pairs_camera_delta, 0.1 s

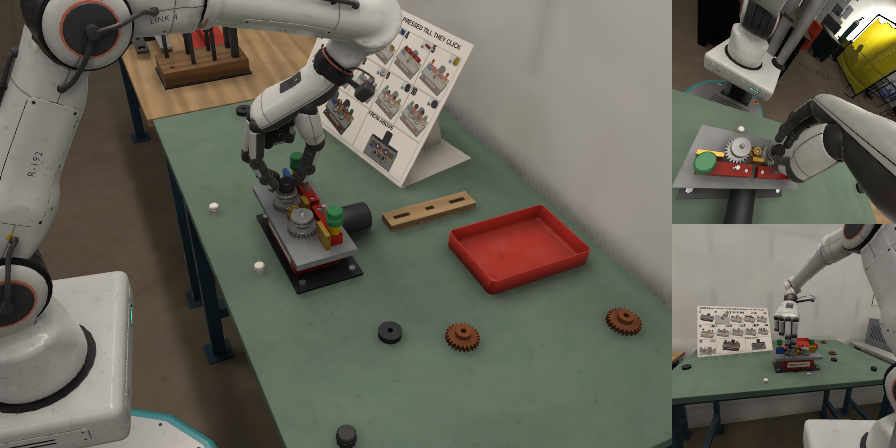R -84 -80 1081, 0 77 63, -100 4 -5, 23, tips 21 45 176, 33 89 178, 9 88 178, -14 58 85, -31 57 78. Base. Camera 755, 0 -77 -64

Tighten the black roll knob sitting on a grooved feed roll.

position x=+0 y=-2 z=-1 rotation rx=+0.4 ry=-2.3 rz=-1.9 thumb thumb_x=+0 thumb_y=+1 thumb_z=+0 index index_x=+0 index_y=+0 index_z=+0 middle middle_x=+0 middle_y=+0 middle_z=+0 ring ring_x=+0 ring_y=+1 ring_z=-1 little little_x=+1 little_y=+0 little_z=+0 | base forward=+0 left=+0 turn_left=+0.0
